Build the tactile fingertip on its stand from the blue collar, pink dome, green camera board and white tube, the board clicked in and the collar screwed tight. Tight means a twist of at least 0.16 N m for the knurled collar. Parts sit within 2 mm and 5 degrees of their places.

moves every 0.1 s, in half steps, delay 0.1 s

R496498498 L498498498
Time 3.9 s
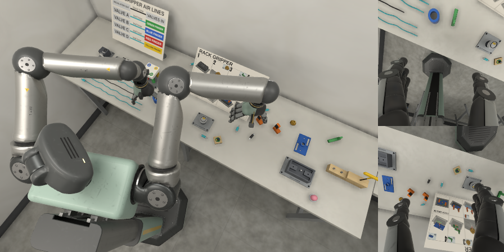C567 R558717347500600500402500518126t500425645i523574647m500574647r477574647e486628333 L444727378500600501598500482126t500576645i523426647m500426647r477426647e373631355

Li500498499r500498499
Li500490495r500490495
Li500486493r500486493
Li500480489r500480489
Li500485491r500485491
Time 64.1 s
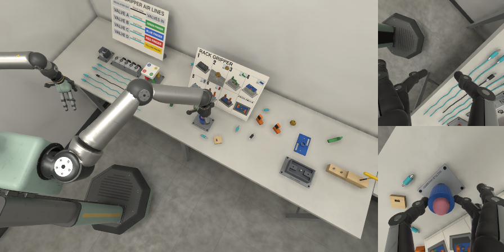C567 R511779378500600500460500592048t500467645i523578645m500533647r477577645e449667351 L321764411499600499491501600054t500536645i523398629m500465646r477398629e257665390

R498498498500418500500t500499500m500501500
R498496500500402500500t500497500m500503500
R498496498500396500500t500497500
R496496498500394500500t500497500m500502500
R496498498500392500500i500508496r500508496
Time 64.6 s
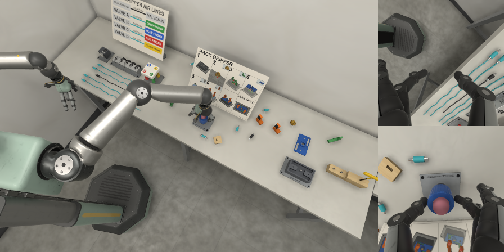C567 R511779378500600500408500539053t500464645i523578645m500535647r477577645e446674354 L321764411499600499491501600054t500536645i523398629m500465646r477398629e257665390

R496498498500390500500t500499500i500514492r500514492
R498498498500390500500i500514492r500514492
R498498498500390500500i500513492r500513492
R498498498500390500500i500510493r500510493e502522500
R496496498500392500500i500508494r500508494e502510500
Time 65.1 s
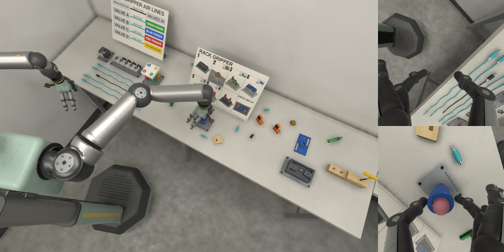C567 R511779378500600499419500441056t500462645i523592637m500536647r477592637e445682356 L321764411499600499491501600054t500536645i523398629m500465646r477398629e257665390

R496496498502392500500i500507495r500507495e504502498
R496496498502390500500i500505496r500505496e504504498
R498498496500392498500e500506500
R498496498500392498500e500500500
R496498498500392500500r500503497e504500496
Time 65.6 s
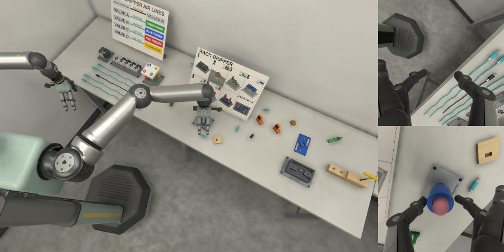C567 R511779378500600500508500400056t500462645i523602630m500536647r477601631e444683357 L321764411499600499491501600054t500536645i523398629m500465646r477398629e257665390

R496498496500390500500r500504496e504506498
R498496500500390500500r500504496e504504496
R496498498500392500500r500504496e504502496 Le506504502
R496496496500392500500e506502500
R496496498500390500500r500504496e504502496
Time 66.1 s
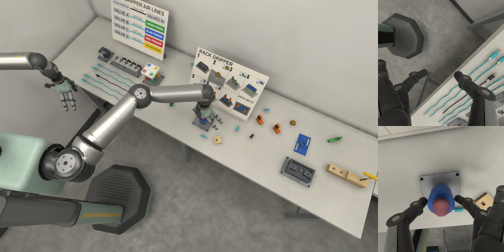C567 R511779378500600500589500454056t500462645i523602629m500536647r477599632e444683357 L321765411499600499491501600054t500536645i523398629m500465646r477398629e257666390

R496500498500390500500e504504496
R498496498500392500500e504500496
R498496498500396500500e504500496
R496496498500412500500r500504496 Le504500502
R496496498500434498500
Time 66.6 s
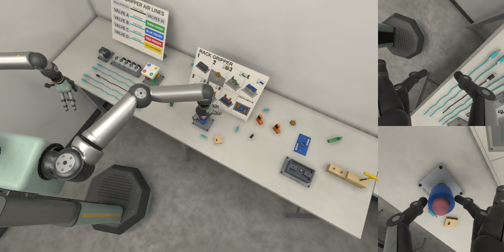C567 R511779378500600499586501551056t500462645i523602629m500536647r477599633e445683356 L321765411499600499491501600054t500536645i523398629m500465646r477398629e257666390

R496498498500464500500
hold
Rr500504496
hold
Rt500502500m500498500
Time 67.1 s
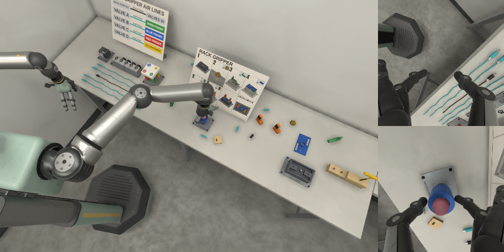C567 R511779378500600499566501575056t500462645i523602629m500536647r477598633e445684356 L321765411499600499491501600054t500536645i523398629m500465646r477398629e257665390

R496496498500502498500t500505500m500495500
R498498498500506498500
R498498498502508500500t500505500m500495500
R498498496502514500500t500505500m500500499
R498496496500534500500t500502500m500496499
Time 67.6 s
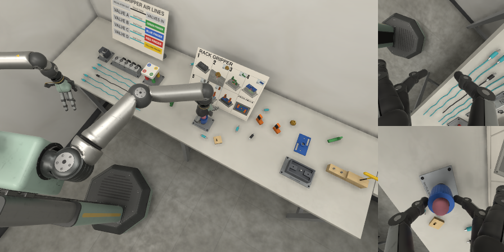C567 R511779378500600500569500572048t500466645i523602629m500533647r477598633e444684357 L321765412499600499491501600054t500536645i523398629m500465646r477398629e257665390

R496496498500556500500t500507498i500496503m500487497r500502498
R496498500500582500500t500512497i500494505m500478495r500499501
R496498500500602500500t500514497i500494505m500477494r500496503
R496496498500610500500t500514497i500494505m500477494r500495504e508470493
R496496498500612500500i500494505r500495504
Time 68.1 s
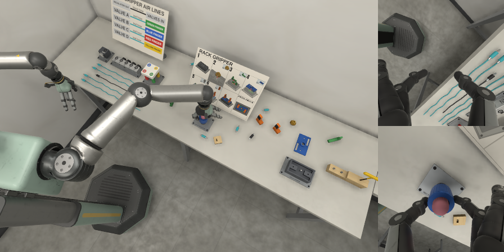C567 R511779378500600500600500510045t500468645i523597634m500531646r477595636e445680356 L321764411499600499491501600054t500536645i523398629m500465646r477398629e257665390

R498496498502612500500i500493505r500494504
R498496498502614500500i500493504r500496502
R498496498500614500500i500493504m500478494r500498502e513470485
R498498498500612500500t500515496i500493504r500496502
R498498498500612500500i500493504r500494503e506490492
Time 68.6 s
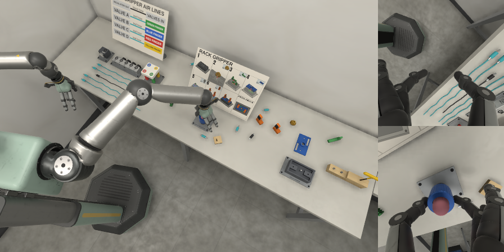C567 R511779378500600500557500418045t500468645i523587640m500531646r477589640e447671353 L321764411499600499491501600054t500536645i523398629m500465646r477398629e257665390

R498496498500612500500i500493504r500495503e500504500
R498498498500612500500r500495503e498504502
R498498498500614500500i500496502r500496502e500502500
R498496496500614500500e500502500
R498496496500612500500e502502498
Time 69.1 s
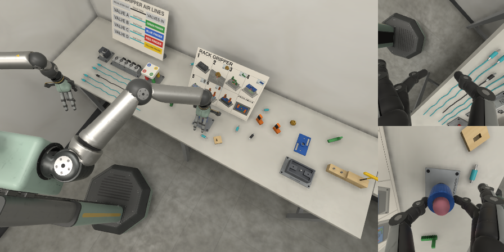C567 R511779378500600500456500410045t500468645i523579645m500531646r477581644e448669352 L321764412499600499491501600054t500536645i523398629m500465646r477398629e257665390

R498498496500614500500e502502498
R498496496500614500500i500499500r500498501e504506498
R496496496500612500500e502506500
R496498496500614500500e500502500
R496498496500612500500e502502498
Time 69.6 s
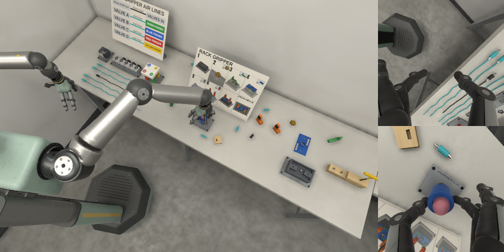C567 R511779378500600500400500495045t500467645i523577645m500530646r477579645e448669352 L321764412499600499491501600054t500536645i523398629m500465646r477398629e257665390

R496496494500612500500e502502498
R496496496500612500500e502508500
R496498496500610500500e502508500
R494498496500590500500e502502498
R494496496502566500500
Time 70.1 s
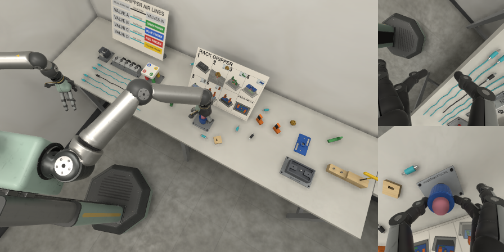C567 R511779378500600499444501583045t500468645i523577645m500531646r477578645e448668352 L321764412499600499491501600054t500536645i523398629m500465646r477398629e257665390

R494496496500534500500
R494498496500512500500
hold
R494496496
R496496498500500500500
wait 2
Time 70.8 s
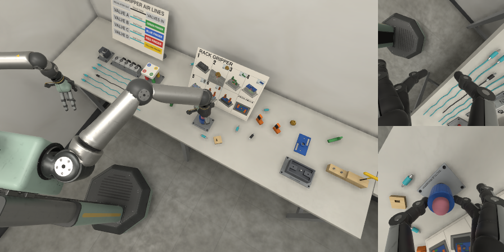C567 R511779378500600500465500594045t500468645i523577645m500531646r477578645e449667351 L321764411499600499491501600054t500536645i523398629m500465646r477398629e257665390

hold
R496496498
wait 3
Rt500514497m500479495
R496496498500496500500t500507499m500490498
R494496496500492500500t500499500m500499500
R494498496500482500500m500501500
R494498496500468500500t500499500
R496496498500444500500t500499500m500501500
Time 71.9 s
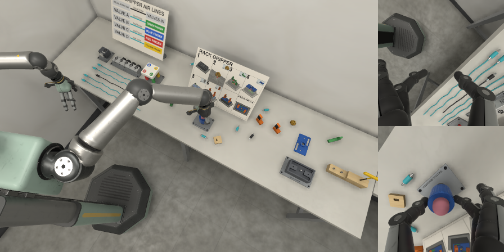C567 R511779378500600500458500591048t500466645i523577645m500532647r477578645e449667351 L321764411499600499491501600054t500536645i523398629m500465646r477398629e257665390

R498496498500420500500t500499500m500501500
R500498498500400500500t500497500m500503500
R498498500500394498500m500502500
R498498498500390498500
R496496498500388500500i500511494r500511494
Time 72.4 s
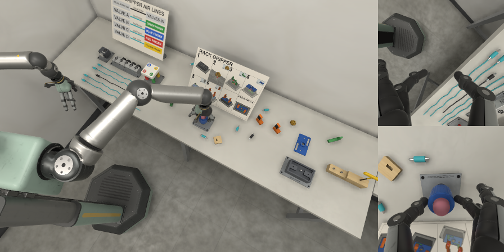C567 R511779378500600500407500536053t500464645i523577645m500535647r477578645e446673354 L321764411499600499491501600054t500536645i523398629m500465646r477398629e257666390

R498496498500386500500i500514492r500517490
R498498498500388500500i500514492r500518489
R496498498500388500500i500512492m500501500r500512491
R496498498500390500500i500510493r500509493e500524500
R496498498500390498500i500508494r500504496e498514502
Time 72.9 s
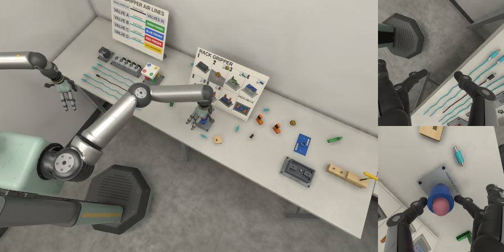C567 R511779378500600500423500437054t500463645i523592637m500535647r477597634e445682356 L321764411499600499491501600054t500536645i523398629m500465646r477398629e257665390

R498496498500390498500i500506495e500508500
R496496498500388500500i500504497r500503497e504500496
R498500496500390500500i500503498e506498494
R498496498500388500500r500502498e506496496
R498496498500394500500
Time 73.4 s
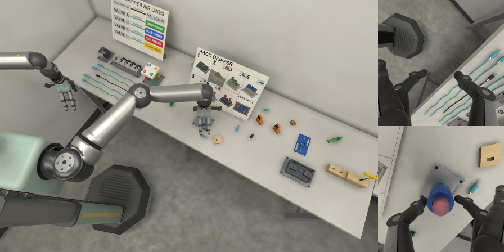C567 R511780378500600500516500401055t500463645i523602629m500536647r477601630e444683357 L321765411499600499491501600054t500536645i523398629m500465646r477398629e257666390

R498496498500412500500e504504496
R496498498500434500500 Le506504502
R496496498500464500500
R496496498
hold
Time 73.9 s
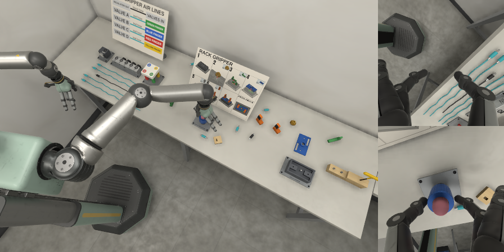C567 R511779378500600500577500436055t500463645i523603629m500536647r477602629e445682356 L321764412499600499491501600054t500536645i523398629m500465646r477398629e257665390

hold
R496496498500502500500t500502500m500498500
R496496498500506500500t500505500m500495500
R498496498500508500500
R498496498500514498500t500505500m500495500
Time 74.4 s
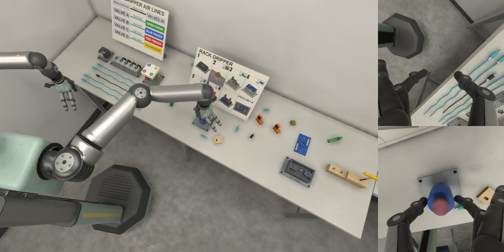C567 R511779378500600499576500435052t500464645i523603629m500534647r477602629e445683356 L321764411499600499491501600054t500536645i523398629m500465646r477398629e257666390

R498498498502532498500t500501500m500499500
R498498498502556500500t500506499i500499501m500492498r500499501
R496498498500580500500t500511498i500496503m500483496r500497503
R498498498500598500500t500515497i500493506m500478494r500494505
R498496498500606500500t500515496i500493505r500494505
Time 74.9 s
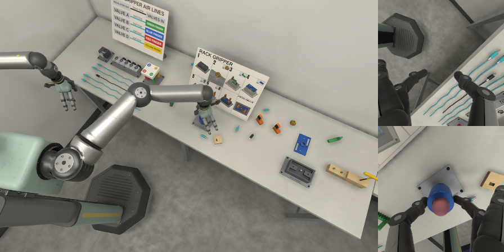C567 R511779378500600500543500410047t500467645i523601630m500531646r477602630e445680356 L321764411499600499491501600054t500536645i523398629m500465646r477398629e257666390

R498496498500608500500t500516496i500494505m500478494r500494505
R498498498500608500500i500494505r500494505
R498498498500606500500i500493504r500493505
R498496498500606500500i500494504r500493504
R498496498500606500500i500495503r500493504
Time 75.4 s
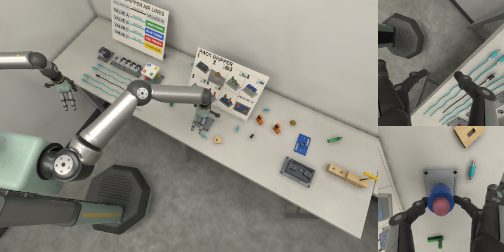C567 R511780378500600500446500416045t500467645i523591638m500530646r477593637e447672354 L321764411499600499491501600054t500536645i523398629m500465646r477398629e257666390

R496498498500608500500i500493504r500493504e502494496
R496496496500608498500i500495503r500493504e500506502
R496496496500606500500i500496502r500493504e500502500
R496498496500608500500i500497501r500494503e504506498
R496496496500608500500e502508500
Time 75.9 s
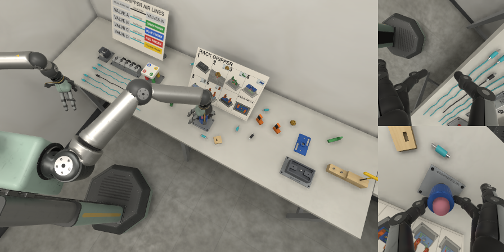C567 R511780378500600500400500500045t500467645i523583643m500530646r477582643e448669352 L321765412499600499491501600054t500536645i523398629m500465646r477398629e257666390

R496496496500606500500i500497501r500497501e502508500
R496498496500594500500i500496502e502502498
R496498496500578500500e502502498
R496496496500558500500
R496496496500542500500
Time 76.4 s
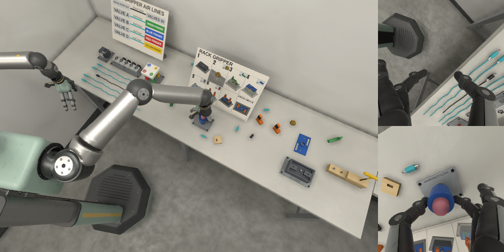C567 R511780378500600500438500579045t500468645i523578645m500531646r477578645e448669352 L321764412499600499491501600054t500536645i523398629m500465646r477398629e256666390

R496498496500528500500
R496496496500520500500
hold
hold
R496496498500526500500
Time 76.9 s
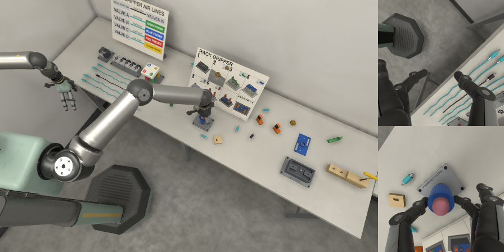C567 R511780378500600500460500592045t500468645i523577646m500531646r477578645e449668351 L321764411499600499491501600054t500536645i523398629m500465646r477398629e256666390

R496498498500546500500
R496496498500534500500
hold
hold
Rt500511498m500483496
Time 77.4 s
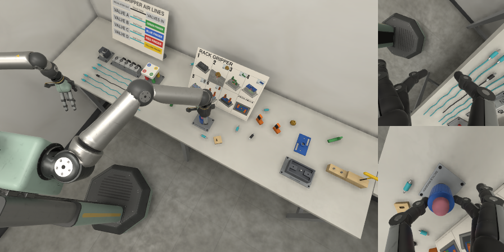C567 R511780378500600500481500598045t500468645i523577646m500531646r477578645e450666350 L321764411499600499491501600054t500536645i523398629m500465646r477398629e256666390

R496494496t500504499m500494499
Rt500499500m500501500
hold
R496496498t500499500
R496492500t500499500m500499500
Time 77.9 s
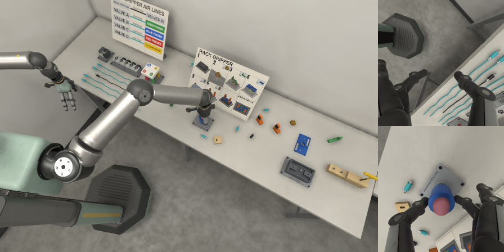C567 R511779378500600499481500598049t500467645i523577646m500534647r477578645e450666350 L321764411499600499491501600054t500536645i523398629m500465646r477398629e256666390

R498472500t500497500m500502500e494494504
R498446498t500492500i500508496m500506500r500508496
R496418498t500490500i500514492m500510500r500514492
R496398498t500488500i500519488m500511500r500514492
R496398500t500488500i500515490m500511500r500513492
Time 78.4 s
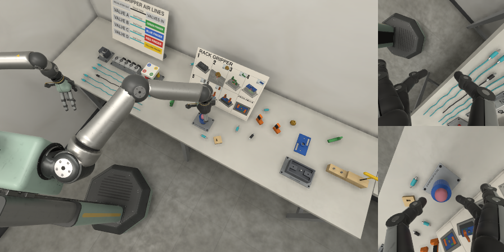C567 R511766378500600500482500598063t500459645i523586641m500540647r477586640e447659350 L321765412499600499491501600054t500536645i523398629m500465646r477398629e257666390

R496414498500500500500t500490500i500511492m500509500r500510493
R498440498i500507494r500508494
R498460498i500505496r500507494
R498480498r500505496
hold
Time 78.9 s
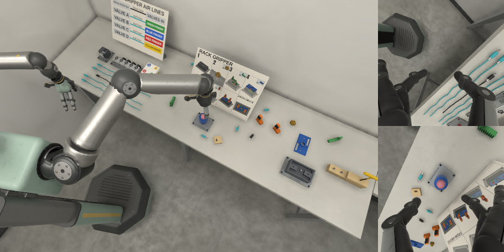C567 R511749378500600500482500598084t500449645i523601630m500550647r477600631e444647346 L321764411499600499491501600054t500536645i523398629m500465646r477398629e257666390

hold
hold
hold
R498496498
hold
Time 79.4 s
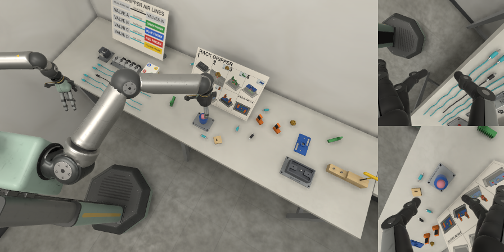C567 R511748378500600500482500598085t500448645i523602629m500550647r477602629e444646346 L321764411499600499491501600054t500536645i523398629m500465646r477398629e257666390

hold
hold
hold
hold
hold
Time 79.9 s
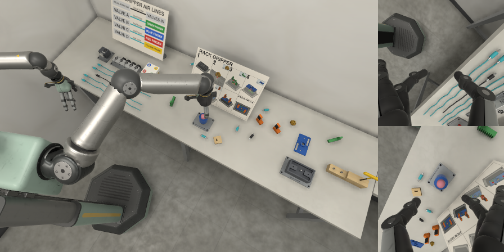C567 R511748378500600500482500598085t500448645i523602629m500550647r477602629e444646346 L321764411499600499491501600054t500536645i523398629m500465646r477398629e257666390

done
